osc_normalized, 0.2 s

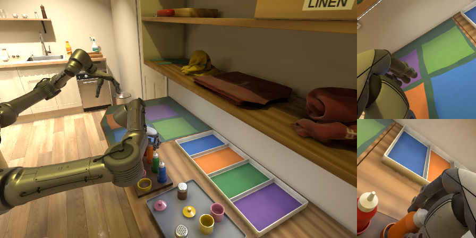R 686 -118 109, 0 0 -100, 94 -34 0, 28, tips 15 26 134, 26 70 136, 6 71 135, -11 47 60. L 637 244 302, 0 0 -100, -100 0 0, 104, tips 9 10 133, 25 -112 135, 7 -113 135, -11 -113 131. Base. Camera 280 -839 699, 56 69 -46, 78 -62 2

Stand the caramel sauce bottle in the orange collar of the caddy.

[0.007, 0.002, -0.026, 0.000, 0.000, 0.000, 0.74, 0.000, 0.000, 0.000, 0.000, 0.000, 0.000, 0.000, 0.000, 0.000, 0.000, 0.000, 0.000, 0.000, 0.000, 0.000, 0.000, 0.000, 0.000, -1.00, 0.000, 0.000, 0.000, 0.000, 0.000, 0.000, 0.000, 0.000, 0.000, 0.000, 0.000, 0.000, 0.000, 0.000, 0.000]
